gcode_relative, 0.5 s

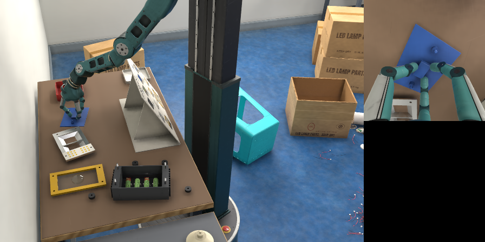R 333 -412 18, 0 0 -100, -78 62 0, 31, tips 0 -25 153, 20 12 152, -20 11 152. Base. Camera 988 1107 1117, -53 -62 -58, -76 65 0

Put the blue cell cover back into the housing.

G91 G1 X-0.5 Y0.2 Z8.7 A0.0 B0.0 C0.0 S14.9
M100 (thumb) 0.0 1.1 -0.5
M100 (index) -1.0 -0.8 -0.7
M100 (middle) 0.5 -1.1 -0.2
